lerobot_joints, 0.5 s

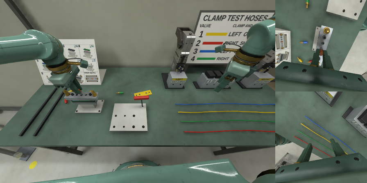R joints 110 80 -92 114 -126 122 -51, 401 -404 201, 0 -1 -100, 69 -72 0, 61. L joints 116 51 -110 108 129 -98 -11, 466 253 163, 0 0 -100, -100 10 0, 13. Torso joints 320. Base. Camera 149 -7 501, 63 -6 -77, -9 -100 0
{"right_j1.pos": 110.0, "right_j2.pos": 79.6, "right_j3.pos": -92.3, "right_j4.pos": 114.4, "right_j5.pos": -126.1, "right_j6.pos": 121.7, "right_j7.pos": -50.5, "right_grip.pos": 55, "left_j1.pos": 116.2, "left_j2.pos": 51.4, "left_j3.pos": -109.8, "left_j4.pos": 108.4, "left_j5.pos": 129.4, "left_j6.pos": -98.1, "left_j7.pos": -11.3, "left_grip.pos": 12, "t1.pos": 320.0, "forward.pos": 0.0, "left.pos": 0.0, "turn_left.pos": 0.0}

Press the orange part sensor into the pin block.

{"right_j1.pos": 110.0, "right_j2.pos": 79.6, "right_j3.pos": -92.3, "right_j4.pos": 114.4, "right_j5.pos": -126.1, "right_j6.pos": 121.7, "right_j7.pos": -50.5, "right_grip.pos": 55, "left_j1.pos": 115.0, "left_j2.pos": 51.5, "left_j3.pos": -109.9, "left_j4.pos": 108.5, "left_j5.pos": 128.0, "left_j6.pos": -97.2, "left_j7.pos": -11.7, "left_grip.pos": 0, "t1.pos": 320.0, "forward.pos": 0.0, "left.pos": 0.1, "turn_left.pos": 0.0}
